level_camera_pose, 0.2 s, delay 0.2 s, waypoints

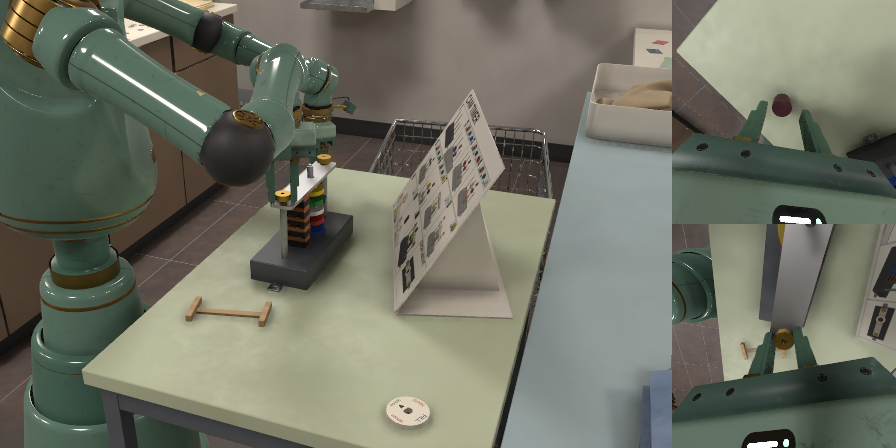R -88 499 1128, 0 100 0, 100 0 6, 25. L -38 614 1522, 0 100 0, 36 0 -93, 46. Base. Camera 662, 0 44 90, 100 0 0
R478625532500600500600500506025 L491653630500600500536500407046 B500500500

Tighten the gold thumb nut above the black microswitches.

R478625532500600500594500465000 L491653630500600500535500406046
